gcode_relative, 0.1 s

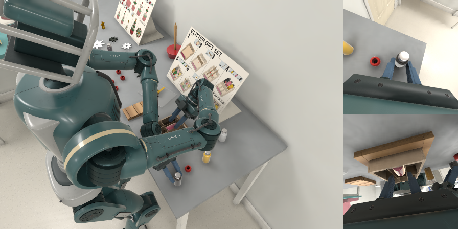R 374 -7 59, -71 0 -70, 0 -100 0, 35. L 253 -220 39, 12 -65 -75, -98 -18 0, 29. Base. Camera 55 -528 868, 32 54 -78, 86 -51 0

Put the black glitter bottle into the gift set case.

T1 G91 G1 X0.3 Y-1.4 Z5.0 A0.4 B-0.3 C0.5 S35.1
T2 G91 G1 X0.0 Y0.0 Z0.0 A0.0 B0.0 C0.0 S23.8
